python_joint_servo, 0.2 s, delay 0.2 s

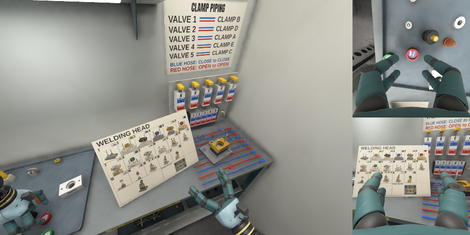R joints -38 37 -22 135 11 9 91, 356 -64 1012, 76 64 7, 64 -77 0, 112, tips 19 -66 131, 19 66 131, -19 66 131, -19 -66 131. L joints 82 131 -106 122 -98 68 31, 185 531 923, 0 0 -100, 77 64 0, 49, tips 19 33 131, 19 -32 131, -19 -32 131, -19 32 131. Torso joints 758. Base. Camera 135 15 1470, 77 12 -62, 16 -99 0
right.servo_j([-0.662, 0.648, -0.383, 2.348, 0.189, 0.161, 1.596])
right.gripper.move(0.112)
right.move_thumb(0.019, -0.066, 0.131)
right.move_index(0.019, 0.066, 0.131)
right.move_middle(-0.019, 0.066, 0.131)
right.move_ring(-0.019, -0.066, 0.131)
left.servo_j([1.431, 2.289, -1.858, 2.128, -1.707, 1.185, 0.545])
left.gripper.move(0.049)
left.move_thumb(0.019, 0.033, 0.131)
left.move_index(0.019, -0.032, 0.131)
left.move_middle(-0.019, -0.032, 0.131)
left.move_ring(-0.019, 0.032, 0.131)
torso.move(0.758)
base.move(0.000, 0.000, 0.000)

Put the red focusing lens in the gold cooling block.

left.servo_j([1.429, 2.240, -1.912, 2.112, -1.738, 1.134, 0.587])
left.move_ring(-0.019, 0.032, 0.132)
